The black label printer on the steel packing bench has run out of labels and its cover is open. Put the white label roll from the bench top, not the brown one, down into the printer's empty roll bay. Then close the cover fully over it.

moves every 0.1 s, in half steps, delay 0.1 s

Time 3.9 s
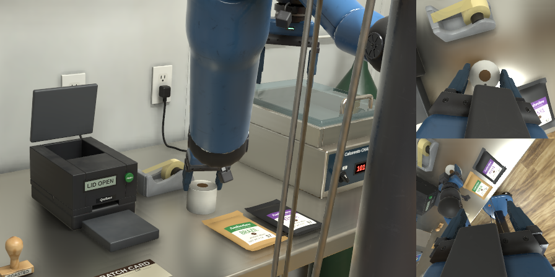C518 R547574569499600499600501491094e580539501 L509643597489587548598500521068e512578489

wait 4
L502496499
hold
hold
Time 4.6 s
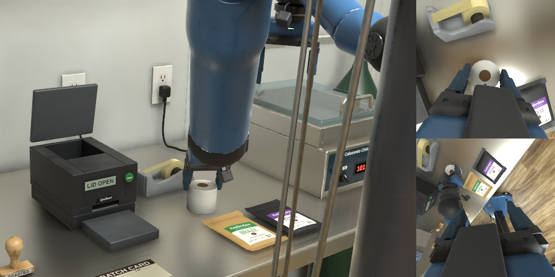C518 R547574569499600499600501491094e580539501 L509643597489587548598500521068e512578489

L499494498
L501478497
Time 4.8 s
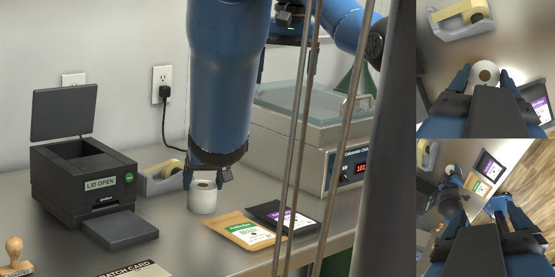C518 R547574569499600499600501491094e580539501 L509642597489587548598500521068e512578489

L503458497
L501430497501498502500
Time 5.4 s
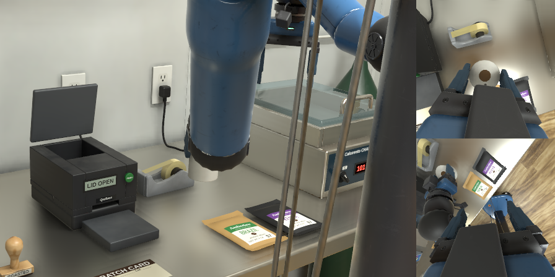C518 R547573569499600499600501491094e580539501 L508617596486587548596501527068e512579489

L435422499500480500500
L412450498500480500500
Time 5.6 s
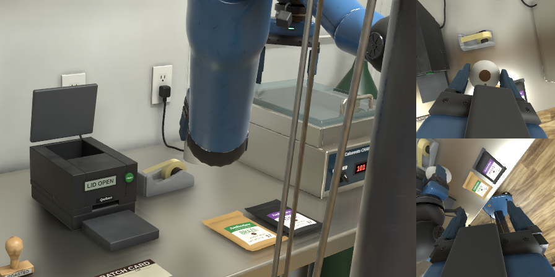C518 R548573569499600499600501491094e580539501 L501608596483587547594501534068e510577491

L399476497500480500500
L394490495500480500500
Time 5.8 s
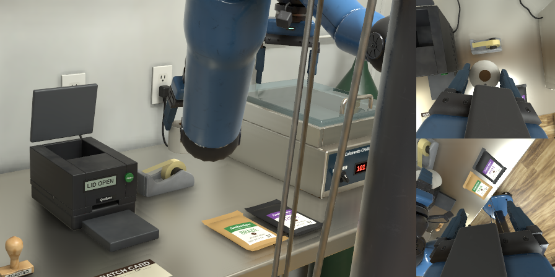C518 R547574569499600499600501491094e580539501 L487605596478587545591500543068e506576492

L394498495500480500500
L394500495500480500500
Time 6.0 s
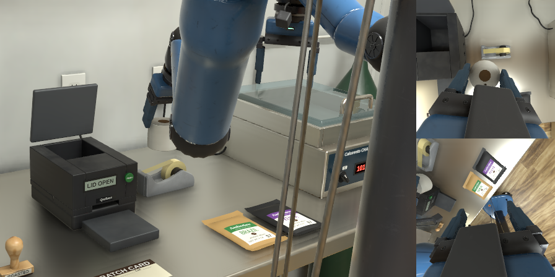C518 R547574569499600499600501491094e580539501 L475606595475587543587500549068e502575493

L394498495501480502500
L396498494501482502500
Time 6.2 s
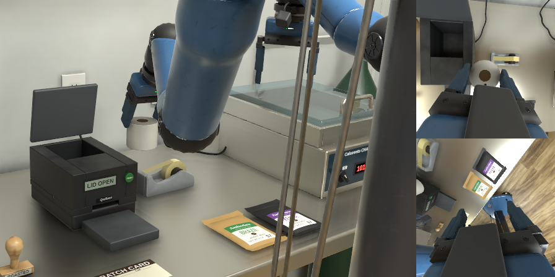C518 R547574569499600499600501491094e580539501 L463606595472587541583501556068e498573494

L397498493500484500500
L397500493500486500500
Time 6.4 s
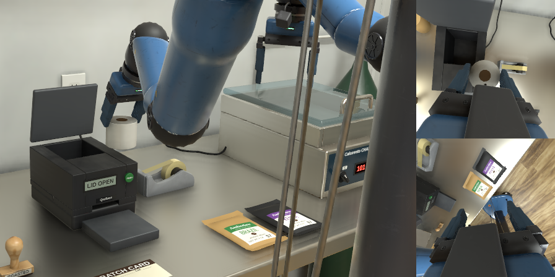C518 R547574569499600499600501491094e580539501 L451606594470587539580500561068e493571496

L402500493500490500500
L424498495
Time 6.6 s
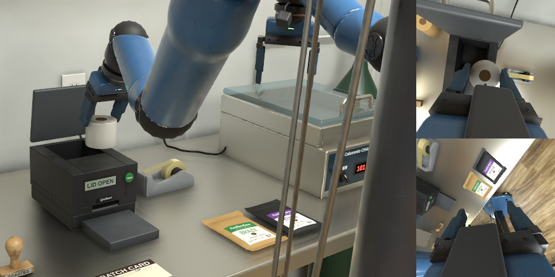C518 R547574569499600499600501491094e580539501 L441606594469587538578500563068e488568497

L448496496
L475496497
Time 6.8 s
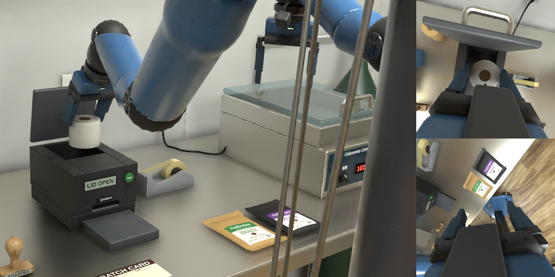C518 R547574569499600499600501491094e580539500 L436606594469587538578500563068e485567498

hold
hold
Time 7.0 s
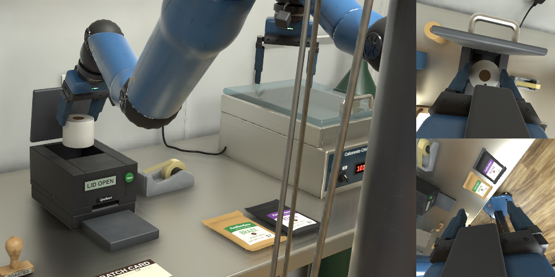C518 R547574569499600499600501491094e580539501 L436606594468587538578500563068e484566498

hold
hold
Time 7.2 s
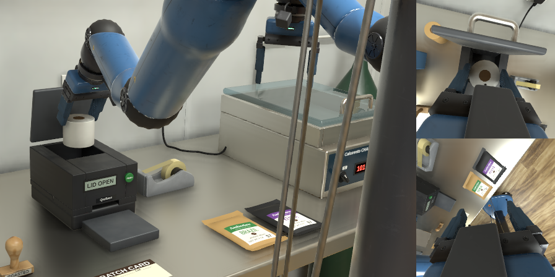C518 R547574569499600499600501490094e580539501 L436606594468587538578501563068e484566498

hold
L492518506
L484540513
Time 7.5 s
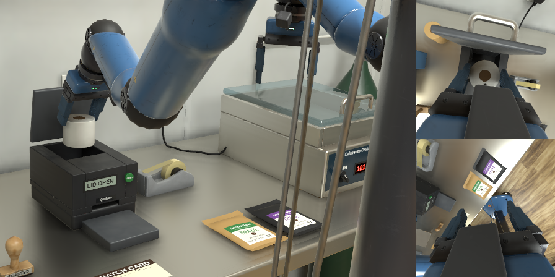C518 R547573569499600499600501491094e580539501 L436607594468587538578501563068e484566498

L487558510
L495568504
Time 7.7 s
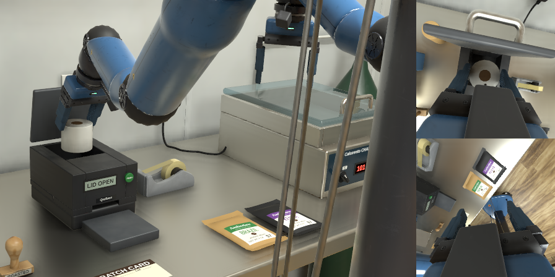C518 R547573569499600499600501491094e580539501 L433614596468587538578501563068e483564499

L499568498
L501558497
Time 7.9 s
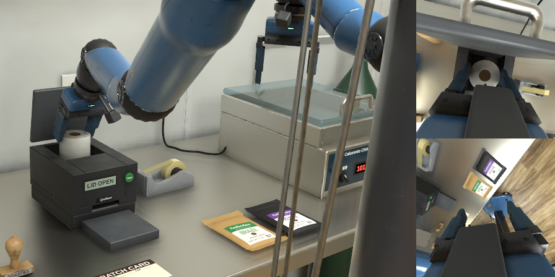C518 R547574569499600499600501491094e580539501 L433621596468587538578501563068e483564500

L501540497
L502524499501500502514
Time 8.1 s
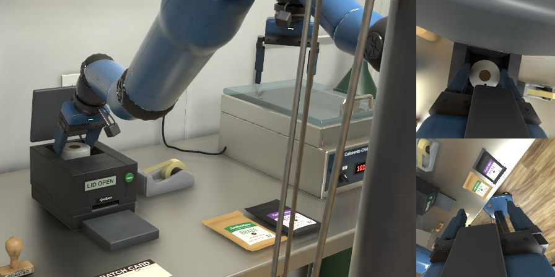C518 R547574569499600499600501491094e580539501 L433628596468587538578501563068e482563500

L502510499500500500505
hold
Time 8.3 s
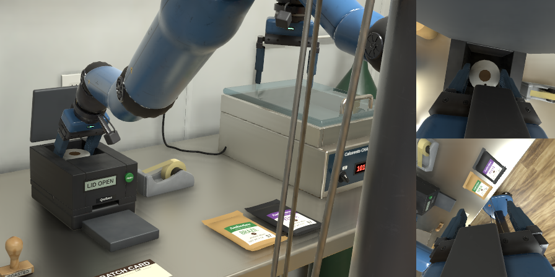C518 R547574569499600499600501491094e580539500 L433629596468587538578501563068e482562501

L499498498
hold
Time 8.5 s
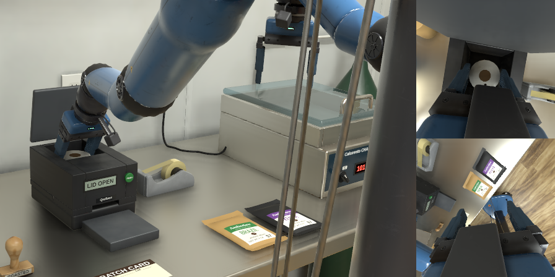C518 R547574569499600499600501491094e580539501 L433629596468587538578500563070e482562501

hold
hold
hold
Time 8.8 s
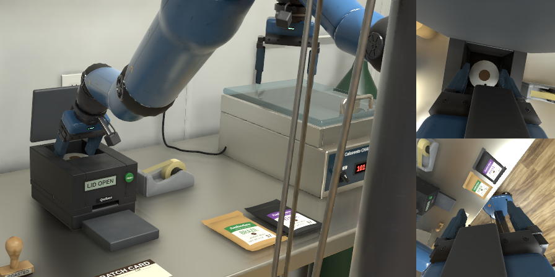C518 R547574569499600499600501491094e580539501 L433629596468587538578500563070e482562501

hold
L499480498
L499458498
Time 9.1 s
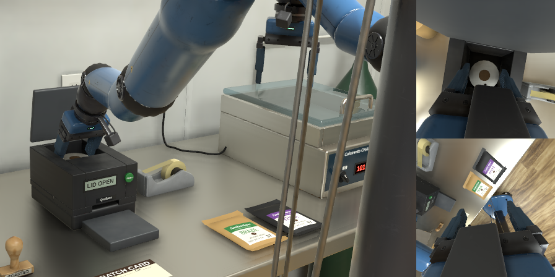C518 R547574569499600499600501491094e580539501 L433629595469587538578501563070e482563500

R501498497 L501420502503500501500
L506408498503500501521
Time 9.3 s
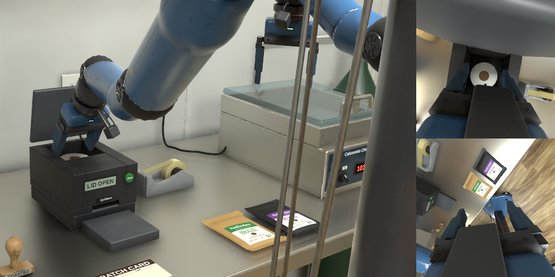C518 R547574569499600499600501491094e580539501 L433620596468587539578500563073e483564499

L504398498503502503500
L500396500505500507500
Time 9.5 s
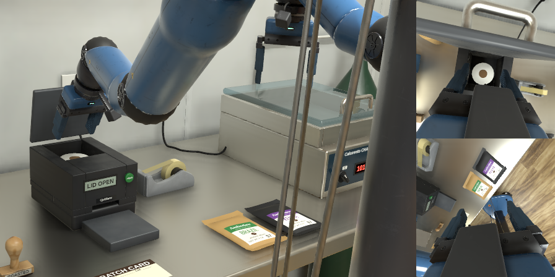C518 R547573569499600499600501491094e580539501 L433609595467586540578500563073e483565498

L495396504508500508500
L492402512509500505500
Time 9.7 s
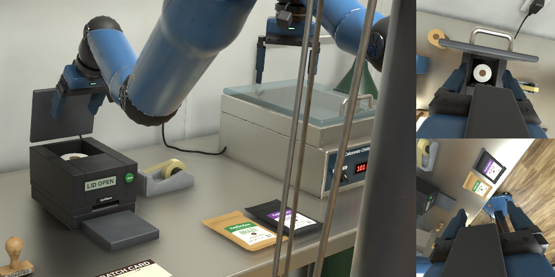C518 R548574569499600499600501490094e580539500 L433595596465583543578501563094e484565498

L476420532506500504500
L462444549504500505500
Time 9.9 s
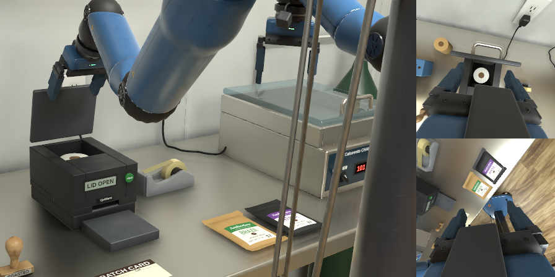C518 R547574569499600499600501491094e580539501 L431588599464582545578500563094e482561501

L461470547
L471490534
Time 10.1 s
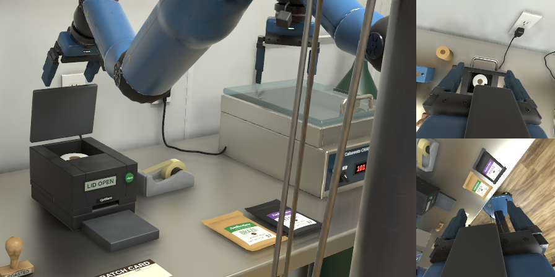C518 R547574569499600499600501491094e580539501 L426585604463581545578501563094e479554506

L485498517
hold
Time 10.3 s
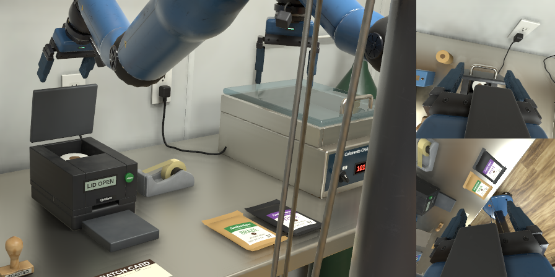C518 R547574569499600499600501491094e580539501 L424585607463581545578501563094e478551508

hold
hold
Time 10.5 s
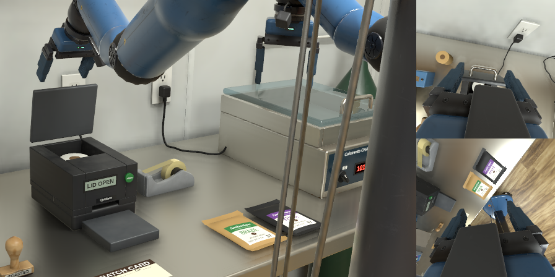C518 R547574569499600499600501491094e580539501 L424584607463581546578501563094e478551508

L496510506
L491524510
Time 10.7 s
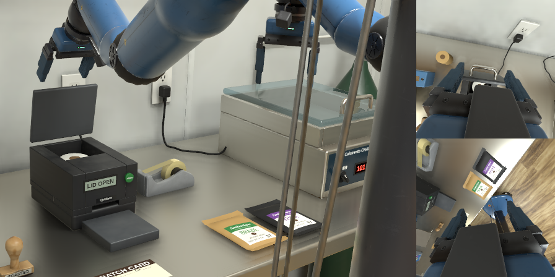C518 R548573569499600499600501491094e580539501 L424586607463581546578501563094e478550508

L489536511
L490542508
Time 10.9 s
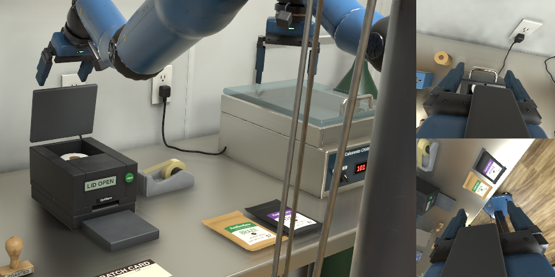C518 R547574569499600499600501491094e580539501 L423589608463581545578501563094e477548509

L495534504500498500500
L500522500
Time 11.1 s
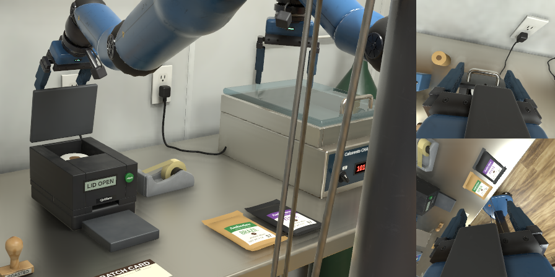C518 R547574569499600499600501491094e580539501 L422594609462581545577501563094e477547509

L502508499
hold
